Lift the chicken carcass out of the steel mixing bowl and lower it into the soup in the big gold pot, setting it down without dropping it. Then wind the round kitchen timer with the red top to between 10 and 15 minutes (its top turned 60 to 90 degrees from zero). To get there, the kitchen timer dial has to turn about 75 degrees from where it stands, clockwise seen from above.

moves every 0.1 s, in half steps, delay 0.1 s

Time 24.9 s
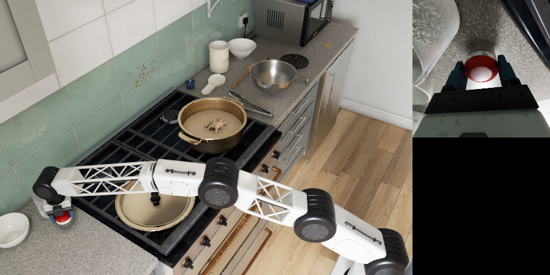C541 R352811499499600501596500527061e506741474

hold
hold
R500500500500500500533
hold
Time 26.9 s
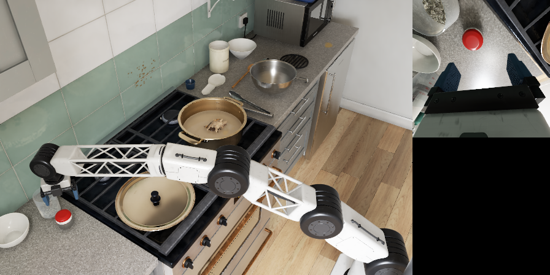C541 R360782497499600501596501527094e515725473

R506492498
hold
hold
R491502486500510500500
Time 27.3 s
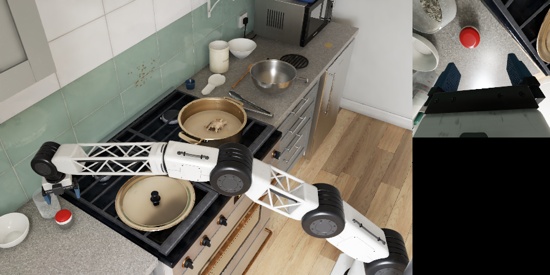C541 R361780497500600501596500527094e516724473

R483502471500520500500
R480504463500526500500
R482502465500530500500
R482504465500532500500
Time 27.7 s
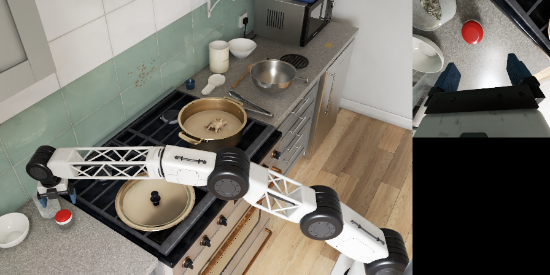C541 R358781491500600501599500513094e513727471

R482504467500534500500
R482504467500534500500
R482500465500532500500
R482502465500526500500
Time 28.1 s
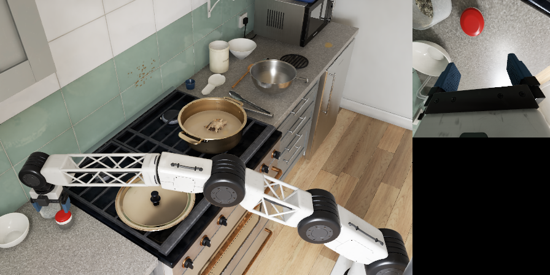C541 R354781485500600501599500489094e510731467

R483504471500518500500
R491500484500510500500
hold
hold
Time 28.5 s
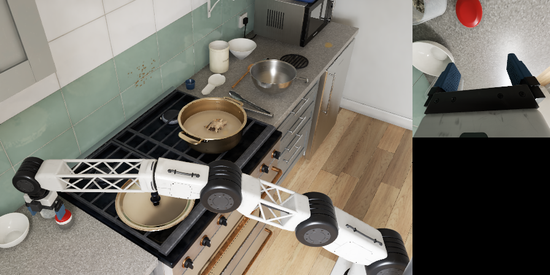C541 R352782480501600501597500477094e507735465

hold
hold
hold
hold
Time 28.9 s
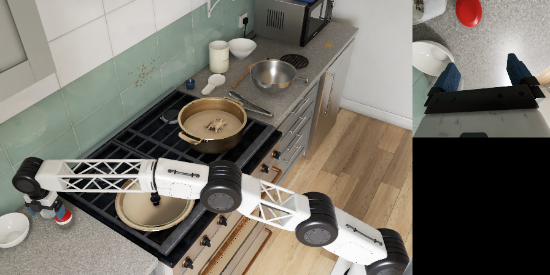C541 R352782479501600501597500477094e507735465

hold
hold
hold
hold
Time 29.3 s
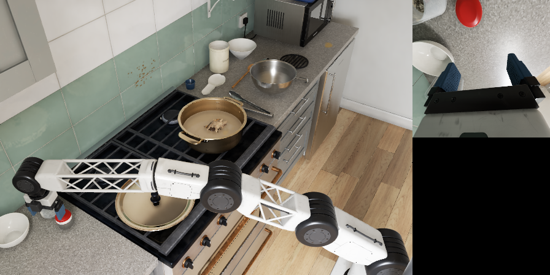C541 R352782479500600501597500477094e507735465

hold
hold
hold
hold
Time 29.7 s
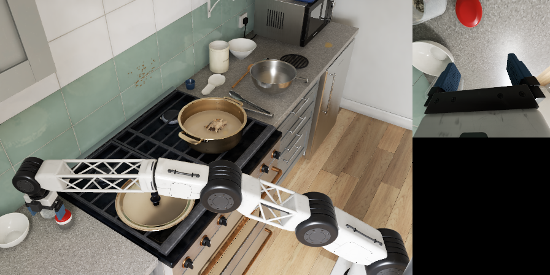C541 R352782479500600501597500477094e507735465

hold
hold
hold
hold
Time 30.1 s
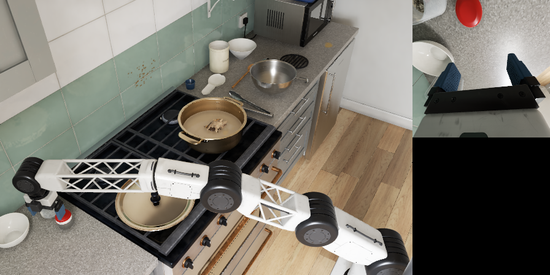C541 R352782479500600501597500477094e507735465

done
